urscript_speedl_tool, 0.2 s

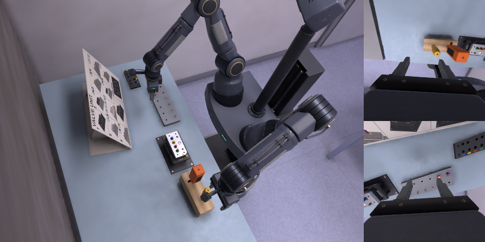R 1 1207 839, -1 100 0, -17 0 99, 64. L 264 1065 300, 0 100 1, -42 0 91, 76. Base. Camera 1349, 11 86 49, 99 -12 0

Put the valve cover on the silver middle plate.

speedl(in_tool([0.041, 0.098, 0.010, 0.00, 0.00, 0.71]), a=5) # right
rq_move(103) # right
speedl(in_tool([0.000, 0.000, 0.000, 0.00, 0.00, 0.00]), a=5) # left
rq_move(79) # left
set_base([0.000, 0.000, 0.00])
